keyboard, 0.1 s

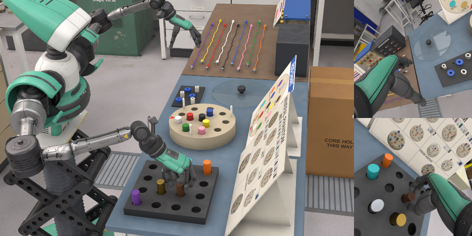R -42 976 1229, 0 100 0, 99 0 -15, 31, tips 15 24 124, 23 70 125, 6 70 125, -10 41 66, -22 39 60. L -11 858 2028, 0 100 0, -100 0 7, 96, tips 15 12 123, 21 -106 124, 4 -106 125, -13 -107 122, -28 -104 102. Base. Camera 1039, -3 52 86, 100 5 0

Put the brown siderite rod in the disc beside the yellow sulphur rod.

R> f1 s1 x11 thumb 1 6 -2 index 0 0 -1 middle 0 -3 -2 ring 0 0 -1
